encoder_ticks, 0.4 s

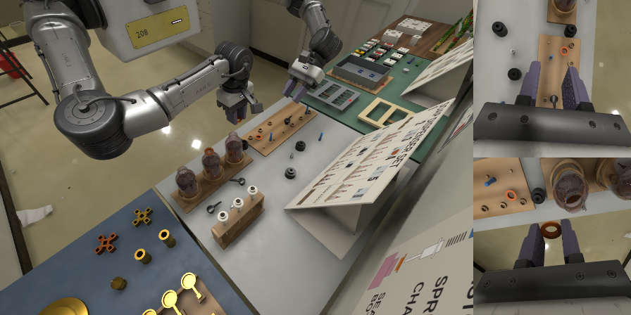R joints 74 18 -88 111 75 -93 92, 410 9 177, 0 0 -100, 0 -100 0, 25. L joints 58 58 -71 107 109 -59 121, 470 200 182, -5 -70 -71, -100 7 0, 32. Torso joints 380. Base. Camera 789 -329 608, -47 41 -78, 69 73 -3
2896,2250,1049,3308,2903,995,3096,25,2711,2713,1244,3270,3292,1378,3427,32,380,0,0,2048

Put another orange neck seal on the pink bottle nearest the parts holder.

2903,2304,1063,3317,2918,992,3054,0,2711,2713,1244,3270,3293,1378,3427,32,380,0,0,2048
